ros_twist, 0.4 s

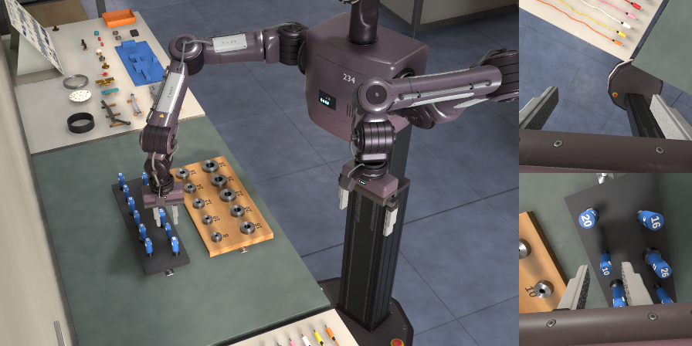R 539 -272 79, -1 0 -100, 82 -57 -1, 38. L 428 322 401, 0 0 -100, 0 -100 0, 110. Base. Camera 1320 921 1350, -55 -56 -62, -71 70 -1

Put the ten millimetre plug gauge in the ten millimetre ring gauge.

right_twist: {linear: {x: 0.000, y: -0.002, z: -0.089}, angular: {x: 0.01, y: -0.01, z: 0.00}}
right_gripper: {position: 0.022}
left_twist: {linear: {x: 0.001, y: 0.000, z: 0.000}, angular: {x: 0.00, y: 0.00, z: 0.00}}
left_gripper: {position: 0.110}
cmd_vel: {linear: {x: 0.000, y: 0.000}, angular: {z: 0.000}}
